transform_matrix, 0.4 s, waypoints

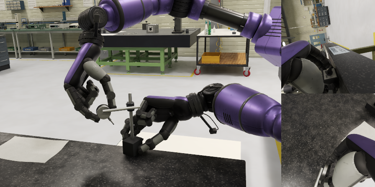R 887 -417 177, -34 51 -79, 86 -17 -48, 20, tips 26 50 217, 27 117 219, 12 77 112, -17 72 100, -38 72 90. L 780 -396 32, 85 19 -48, -28 95 -11, 45, tips 27 -48 216, 41 -119 219, 11 -119 219, -18 -75 98, -39 -74 89. Camera 1191 498 518, -42 -86 -29, -89 45 -4
right matrix: 0.383 0.859 -0.339 0.887 0.840 -0.171 0.514 -0.417 0.384 -0.482 -0.788 0.177; gripper: 0.020; thumb: 0.026 0.050 0.217; index: 0.027 0.117 0.219; middle: 0.012 0.077 0.112; ring: -0.017 0.072 0.100; little: -0.038 0.072 0.090
left matrix: -0.440 -0.277 0.854 0.780 -0.232 0.954 0.190 -0.396 -0.868 -0.115 -0.484 0.032; gripper: 0.045; thumb: 0.027 -0.048 0.216; index: 0.041 -0.119 0.219; middle: 0.011 -0.119 0.219; ring: -0.018 -0.075 0.098; little: -0.039 -0.074 0.089

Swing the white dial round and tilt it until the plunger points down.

right matrix: 0.505 0.856 -0.113 0.879 0.761 -0.379 0.527 -0.440 0.408 -0.352 -0.842 0.179; gripper: 0.006; thumb: 0.029 0.075 0.210; index: 0.031 0.090 0.212; middle: 0.012 0.078 0.110; ring: -0.018 0.075 0.098; little: -0.038 0.073 0.089
left matrix: -0.439 -0.280 0.853 0.780 -0.234 0.953 0.193 -0.395 -0.867 -0.115 -0.484 0.032; gripper: 0.031; thumb: 0.029 -0.070 0.210; index: 0.040 -0.107 0.217; middle: 0.010 -0.108 0.215; ring: -0.018 -0.076 0.097; little: -0.037 -0.073 0.090
